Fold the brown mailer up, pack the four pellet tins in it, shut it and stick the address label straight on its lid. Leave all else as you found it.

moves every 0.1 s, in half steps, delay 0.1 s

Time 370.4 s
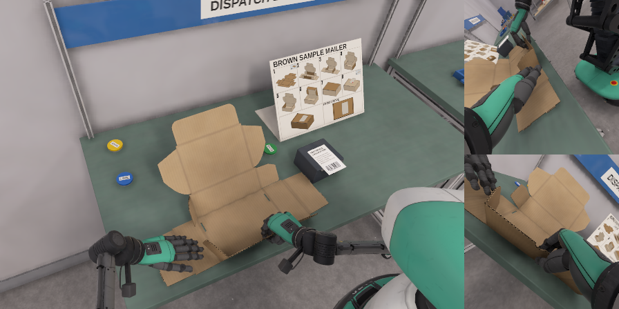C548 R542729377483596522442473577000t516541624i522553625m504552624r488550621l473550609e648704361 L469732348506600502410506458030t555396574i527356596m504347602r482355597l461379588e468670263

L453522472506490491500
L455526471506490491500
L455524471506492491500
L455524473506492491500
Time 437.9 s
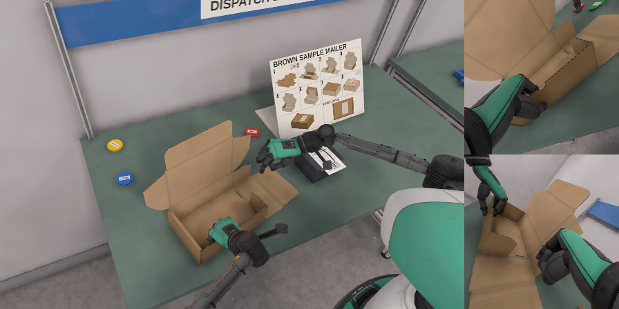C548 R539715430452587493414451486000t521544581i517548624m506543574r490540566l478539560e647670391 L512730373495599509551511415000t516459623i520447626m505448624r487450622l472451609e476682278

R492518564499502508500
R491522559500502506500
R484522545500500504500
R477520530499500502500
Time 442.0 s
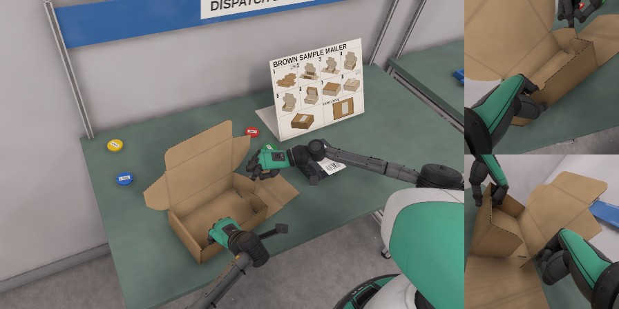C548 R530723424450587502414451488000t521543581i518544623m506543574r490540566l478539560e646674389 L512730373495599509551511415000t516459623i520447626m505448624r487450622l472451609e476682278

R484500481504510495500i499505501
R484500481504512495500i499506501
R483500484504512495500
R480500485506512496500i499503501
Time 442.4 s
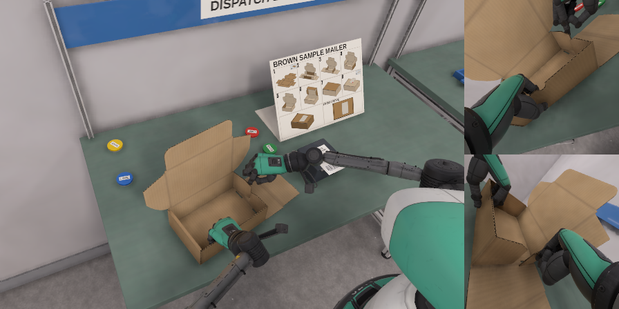C548 R527723420454588508411454493000t521543581i518545624m506543574r490540566l478539560e646669392 L512730373495599509551511415000t516459623i520447626m505448624r487450622l472451609e476682278

R477502488506514496500i499504501
R480498485505512498500
R481498482500506500500
R483500489500508500500e499528493
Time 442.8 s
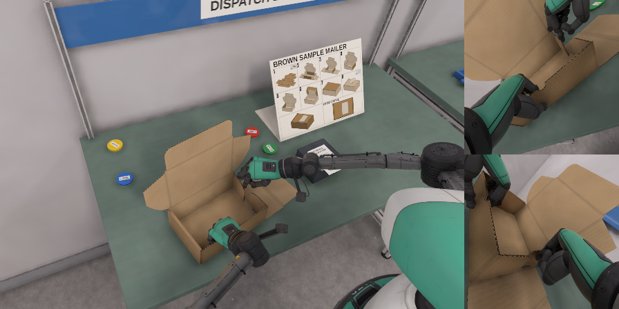C548 R523722417456588516410456498000t521543581i518545624m506543574r490540566l478539560e641658396 L512730373495599509551511415000t516459623i520447626m505448624r487450622l472451609e476682278

R481504493500512500500i499505501
R482502501502514501500
R480502501501512503500 Lt503468483m500508496r501504498
R480502501503512503500i499506502
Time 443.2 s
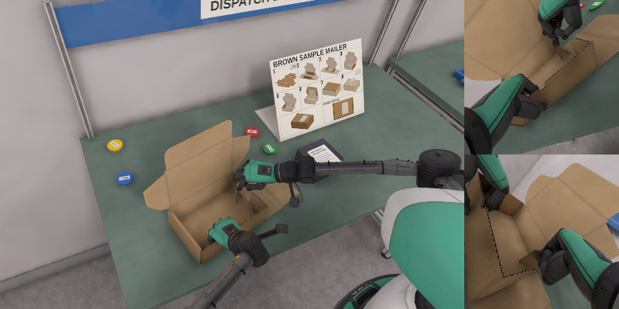C548 R520722415457588518411456504000t521543581i518546624m506543574r490540566l478539560e642670392 L512730373495599509551511415000t516459623i520447626m505448624r487450622l472451609e476682278

R481502499503512503500
R480502501503512503500i499506502
R480502503505512504500i499504501
R481504503505510504500
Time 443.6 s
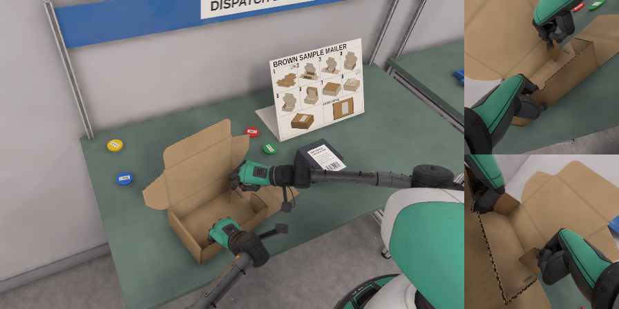C548 R516722415457587524412453511000t521544581i517550625m506543574r490540566l478539560e640680388 L512730373495599509551511415000t515459623i520447626m504448624r488450622l472451609e476682278

R481504503504508506500
R483502504502508505500i499502500
R483502506502508505500
R484504507503508503500
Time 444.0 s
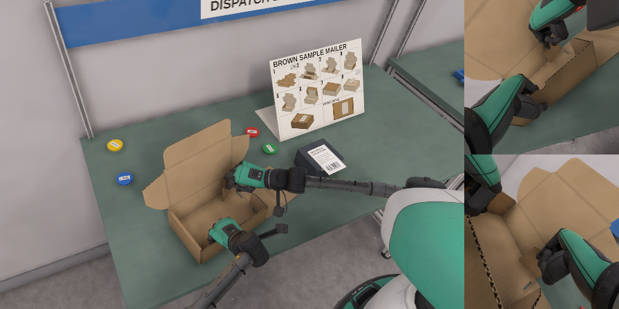C548 R512723416455585528415450515000t521544581i517548624m506543574r490540566l478539560e637686384 L512730373495599509551511415000t515459623i520447626m504448624r488450622l472451609e476682278

R484506507503508503500i499505501
R486504507500506504500
R489502506500504504500
Ri499506502
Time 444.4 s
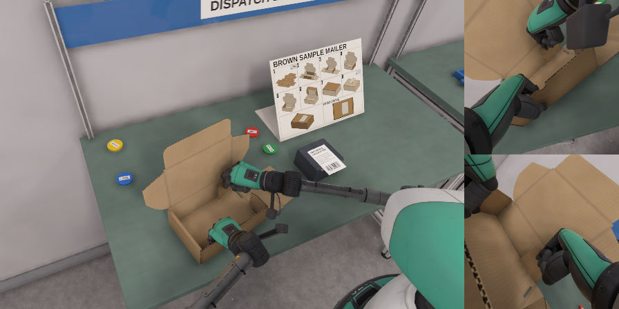C548 R509723417454583531417447518000t521544581i517547624m506543574r490540566l478539560e634690381 L512730373495599509551511415000t515459623i520447626m504448624r488450622l472451609e476682278

hold
Rr500501500
R499502502498500499500
R506500500489498500500i499504501
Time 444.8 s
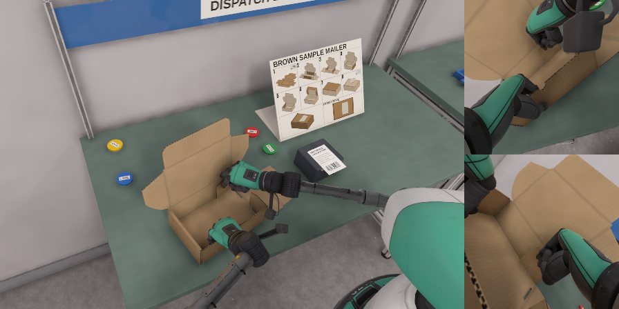C548 R509723417454583532417447519000t521544581i517549625m506543574r490540566l478539560e634690381 L512730373495599509551511415000t515459623i520447626m504448624r488450622l472451609e476682278

R513496499480496501500
R518494499476496501500 L501516498
R519494497478494502500i500499500
R521484496485490500500i500498499
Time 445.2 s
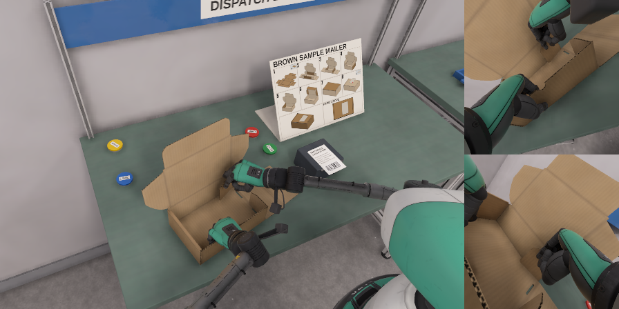C548 R513722415452586518417449524000t521544581i517551625m506543574r490541566l478539560e638684385 L512730373495599509551511415000t515459623i520447626m504448624r488450622l472451609e476682278

R525472497491488494500
R526466500497486492500i499501500
R528468500497484492500i499506502
R542474504497482490500i500500501
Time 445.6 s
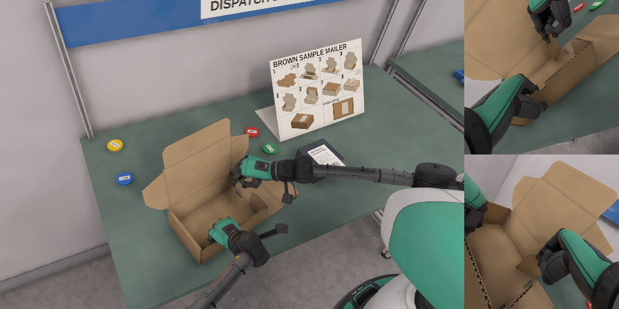C548 R518716414454588510414453518000t521544581i517551625m506543574r490541566l478539560e643671391 L512730373495599509551511415000t515459623i520447626m504448624r488450622l472451609e476682278

R555478509497482490500i500497499
R564480513498482488500
R566480513498480488500
R565478511500478489500
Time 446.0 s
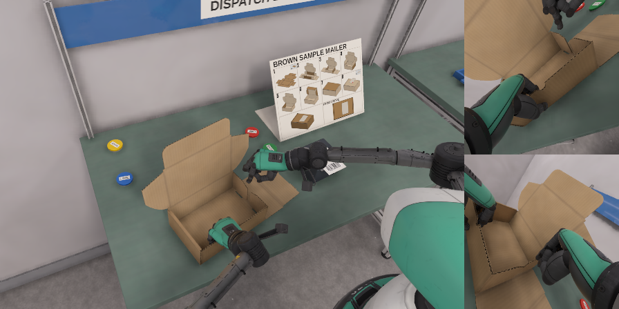C548 R531712416460591504409460507000t521544581i518546624m506543574r490541566l478539560e651659393 L512730373495599509551511415000t515459623i520447626m504448624r488450622l472451609e476682278

R564480506499480491500i500502501
R574488493499484493500
R582500477499488493500
R588506469499492493500
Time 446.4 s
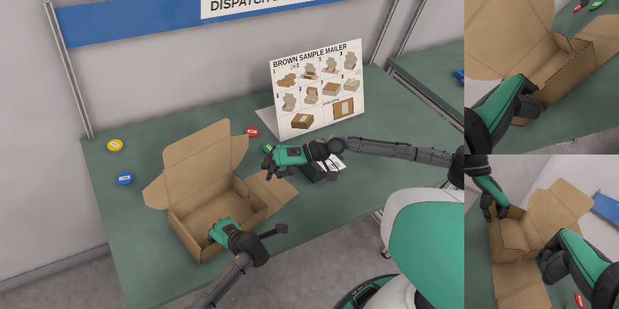C548 R546709414464593500407464497000t521544581i518547624m506543574r490541566l478539560e663657389 L512730373495599509551511415000t515459623i520447626m504448624r488450622l472451609e476682278

R588506469499492493500
R588506469499492491500
R588506469500492494500
R588508469500492494500
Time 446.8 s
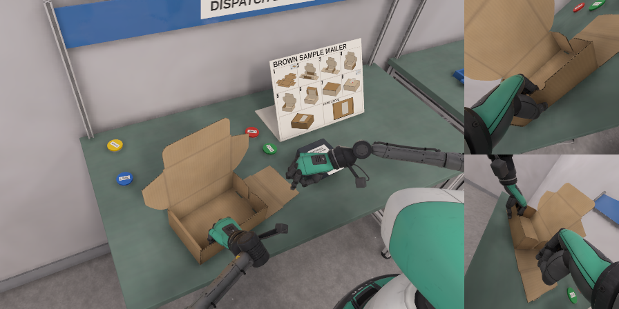C548 R565710407468595499405468492000t521544581i518548624m506543574r490541566l478539560e676652380 L512730373495599509551511415000t515459623i520447626m504448624r488450622l472451609e476682278

R588508469499492493500
R586508468499492493500
R581510470499492493500
R553508480
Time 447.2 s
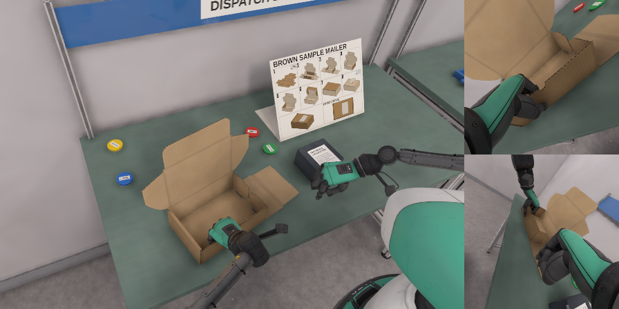C548 R582711400472596497405472488000t521544581i518548624m506543574r490541566l478539560e687643370 L512730373495599509551511415000t515459623i520447626m504448624r488450622l472451609e476682278

hold
hold
hold
Ri499501500 L499518497
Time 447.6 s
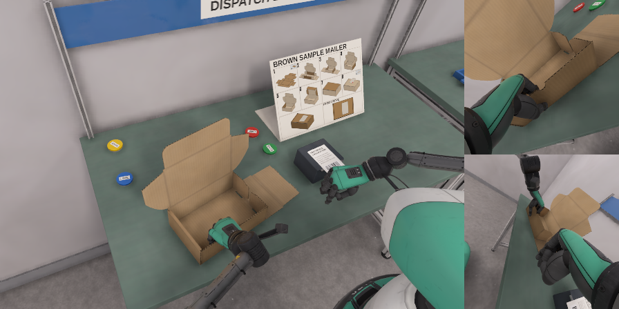C548 R585712399473596497405473487000t521544581i518548624m506543574r490541566l478539560e688642368 L512730373495599509551511415000t515459623i520447626m504448624r488450622l472451609e476682278

Rt507507502i498516504m500500506r500499501
Rt520521508i499549502m498511531r499500518l500499506
R499500502t530535506i502577488m497553551r497523546l496507528
Rt529543498i509577473m498597530r494574548l486542544
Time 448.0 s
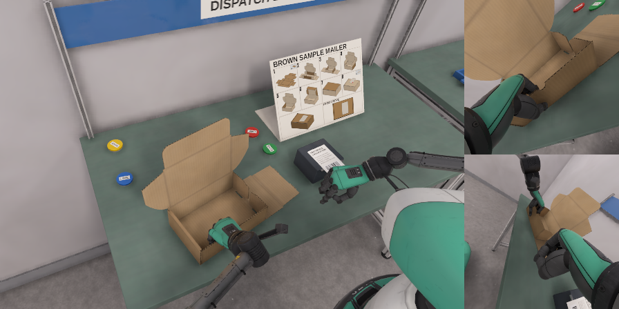C548 R585712399473596497405473487000t539561589i516588628m504553606r489540586l479538568e688642368 L512730373495599510551511415000t515459623i520447626m504448624r488450622l472451609e476682278

Rt517543485i509556468m500599497r493601515l479576525
Ri508529476r495583487l484573501
Rt497515489i504511489l494545484
Rt496504498i502505495m500506494r500511490l501517487
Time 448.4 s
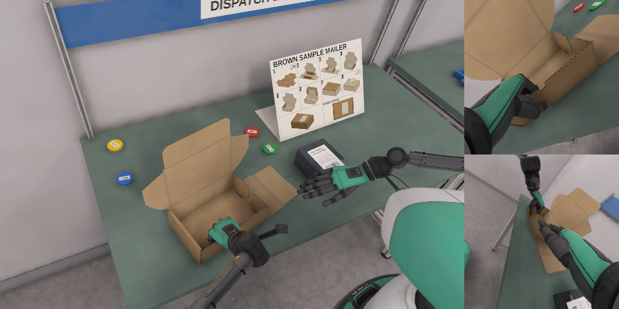C548 R585712399473596497405473487028t557603575i526641600m504651604r482642601l458615592e688642368 L512730373495599510551511415000t515459623i520447626m504448624r488450622l472451609e476682278

R501504503r500503496l502507493 L499516497
R515514510500496500500i501503495 L498510499496500499500
R533528520500492500500i501501498l501502498 L498504499
R542534525500490500500t501500500i501500500 L497498501495498496500
